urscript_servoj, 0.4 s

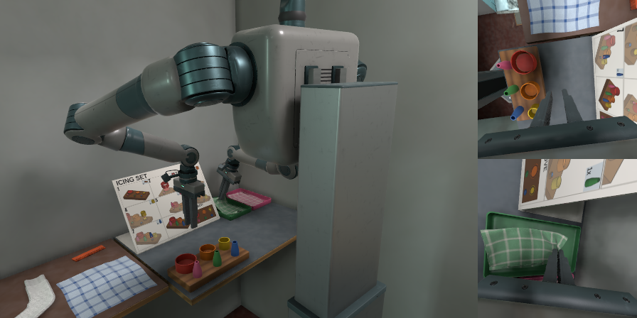R joints 32 10 -11 63 21 -73 87, 745 -246 57, 33 15 -93, 94 10 34, 3. L joints 74 25 -115 111 63 -67 13, 459 86 129, 0 0 -100, 99 13 0, 26. Torso joints 942. Base. Camera -494 591 658, 76 -59 -26, -61 -79 -2
servoj([0.5506, 0.1711, -0.1905, 1.1056, 0.3657, -1.2791, 1.5251]) # right
rq_move(249) # right
servoj([1.2932, 0.4314, -2.0108, 1.9385, 1.0967, -1.1717, 0.2185]) # left
rq_move(203) # left
set_torso([0.942])
set_base([0.000, 0.000, 0.0000])

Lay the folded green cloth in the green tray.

servoj([0.6771, 0.1300, -0.1913, 0.7874, 0.3838, -1.1140, 1.4411]) # right
rq_move(255) # right
servoj([1.2932, 0.4318, -2.0107, 1.9399, 1.0963, -1.1719, 0.2193]) # left
set_base([0.000, 0.000, 0.0003])
